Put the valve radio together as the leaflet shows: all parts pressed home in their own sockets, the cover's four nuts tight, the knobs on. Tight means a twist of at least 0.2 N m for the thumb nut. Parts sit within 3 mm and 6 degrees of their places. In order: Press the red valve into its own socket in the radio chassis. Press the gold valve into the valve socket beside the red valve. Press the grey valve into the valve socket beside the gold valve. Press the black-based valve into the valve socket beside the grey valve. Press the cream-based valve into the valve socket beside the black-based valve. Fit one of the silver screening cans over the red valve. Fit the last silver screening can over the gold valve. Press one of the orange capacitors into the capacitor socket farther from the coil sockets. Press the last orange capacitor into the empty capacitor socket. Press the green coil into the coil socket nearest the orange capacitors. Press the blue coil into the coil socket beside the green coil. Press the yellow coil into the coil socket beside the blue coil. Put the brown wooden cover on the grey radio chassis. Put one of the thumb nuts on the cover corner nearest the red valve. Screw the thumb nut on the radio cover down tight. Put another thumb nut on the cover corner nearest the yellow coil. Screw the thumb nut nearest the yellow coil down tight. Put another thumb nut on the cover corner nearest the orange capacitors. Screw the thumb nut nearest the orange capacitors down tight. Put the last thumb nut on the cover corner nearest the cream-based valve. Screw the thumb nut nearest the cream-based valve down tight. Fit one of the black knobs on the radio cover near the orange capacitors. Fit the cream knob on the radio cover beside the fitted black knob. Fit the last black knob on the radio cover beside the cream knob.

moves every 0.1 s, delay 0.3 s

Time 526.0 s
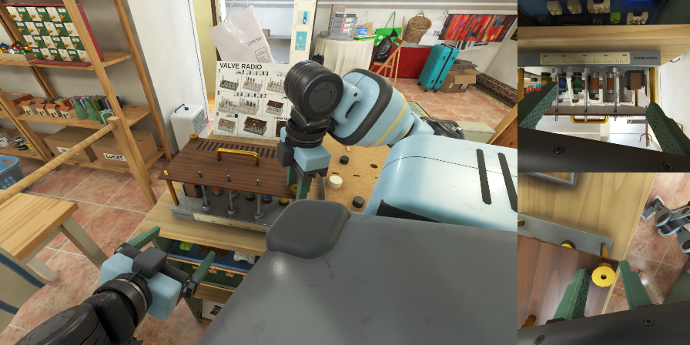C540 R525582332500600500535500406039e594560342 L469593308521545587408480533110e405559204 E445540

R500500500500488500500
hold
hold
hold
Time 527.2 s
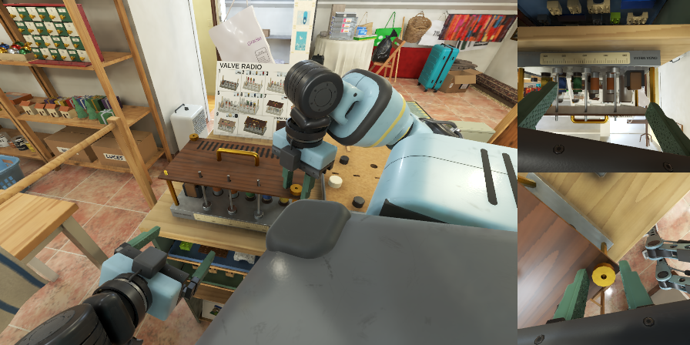C540 R525582332500600500568500427036e594561342 L469593308521545587408480533110e405559204 E445540

hold
R500500500500500500497
hold
R500500500500500500497
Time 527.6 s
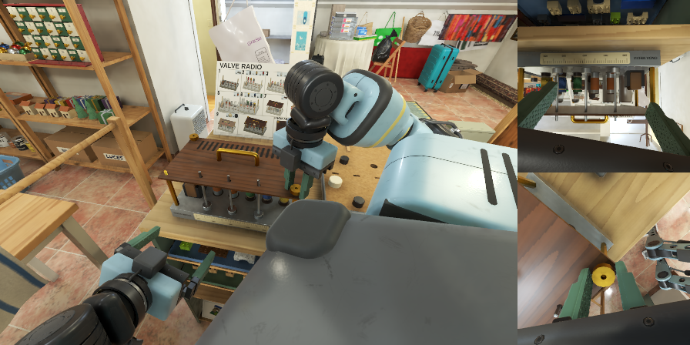C540 R525582332500600500568500427030e594561342 L469593308521545587408480533110e405559204 E445540

hold
R500500500500500499497
hold
R500500500500500500500
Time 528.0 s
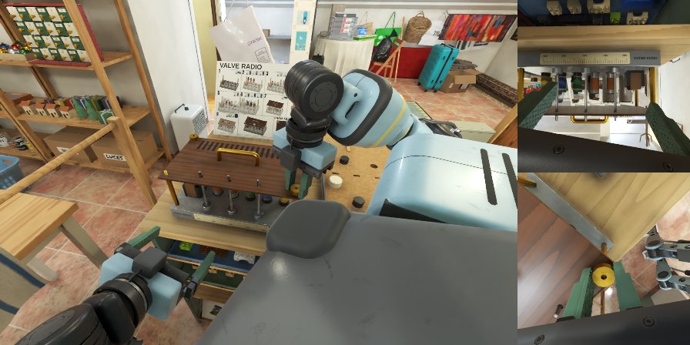C540 R525582332500600500568500427025e594561342 L469593308521545587408480533110e405559204 E445540

hold
hold
hold
hold
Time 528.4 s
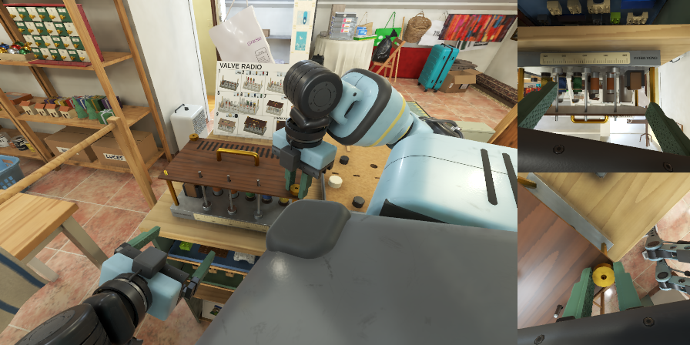C540 R525582332500600500568500427025e594560343 L469593308521545587408480533110e405559204 E445540

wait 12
R500500500500503500500
R500500500500509500500
R500500500500514500500
R500500500500516500500
R500500500500516500500
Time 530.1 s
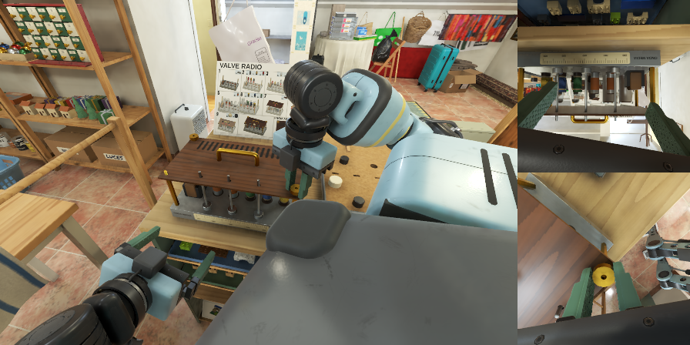C540 R525582332500600500565500424025e594561343 L469593308521545587408480533110e405559204 E445540

R500500500500516500500
R500500500500516500500
R500500500500515500500
R500500500500515500500
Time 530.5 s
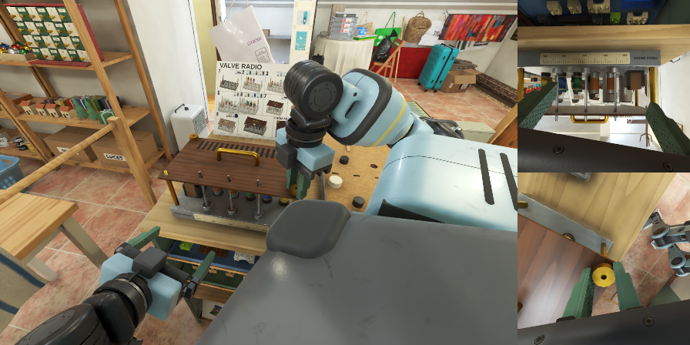C540 R525582332500600500546500411025e594560343 L469593308521545587408480533110e405559204 E445540

R500500500500516500500
R500500500500516500500
R500500500500515500500
R500500500500515500500
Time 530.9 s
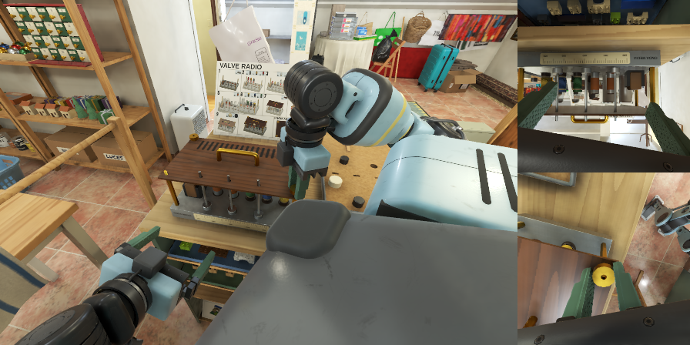C540 R525582332500600500525500403025e594560342 L469593308521545587408480533110e405559204 E445540

R500500500500516500500
R500500500500516500500
R500500500500515500500
R500500500500515500500
